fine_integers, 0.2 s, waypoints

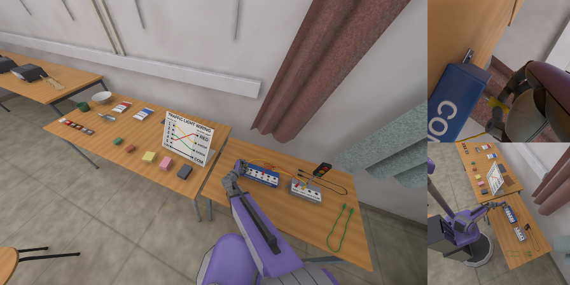R 614 193 75, 61 -76 -24, 78 63 -1, 0, tips 18 36 104, 19 58 104, 7 34 79, -8 30 71, -17 31 63. Base. Head 23 49. Camera 28 203 926, 61 26 -75, 39 -92 0
61362,19272,7504,7920,16793,-6405,0,1831,3583,10393,1879,5844,10427,679,3380,7918,-794,2969,7100,-1716,3086,6337,0,0,0,4006,8486

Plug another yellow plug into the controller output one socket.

61382,19313,7226,7919,16796,-6407,0,1806,3699,10278,1997,5510,10210,675,3389,7919,-822,2923,7080,-1646,3098,6377,59,-23,0,3991,8486
